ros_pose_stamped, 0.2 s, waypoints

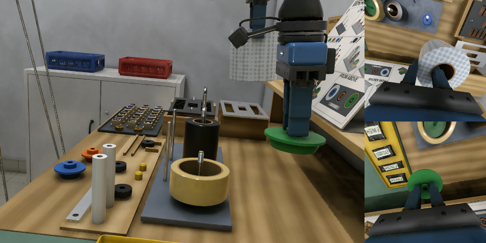R 673 -342 186, 10 0 -99, 1 100 0, 25. L 646 11 325, 8 0 -100, 0 100 0, 37. Base. Camera 525 -860 303, -5 97 -24, 99 7 8
right_pose: {position: {x: 0.6726, y: -0.3420, z: 0.1862}, orientation: {x: 0.004, y: 0.999, z: 0.002, w: 0.050}}
right_gripper: {position: 0.0250}
left_pose: {position: {x: 0.6461, y: 0.0112, z: 0.3247}, orientation: {x: 0.000, y: 0.999, z: 0.001, w: 0.042}}
left_gripper: {position: 0.0369}
base: {forward: 0.0000, left: 0.0000, turn_left: 0.000}

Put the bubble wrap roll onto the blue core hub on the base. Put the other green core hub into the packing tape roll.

right_pose: {position: {x: 0.6697, y: -0.3403, z: 0.1867}, orientation: {x: 0.004, y: 0.999, z: 0.002, w: 0.051}}
right_gripper: {position: 0.0000}
left_pose: {position: {x: 0.6260, y: -0.0083, z: 0.3293}, orientation: {x: 0.000, y: 0.999, z: 0.003, w: 0.045}}
left_gripper: {position: 0.0274}
base: {forward: -0.0001, left: -0.0001, turn_left: 0.000}
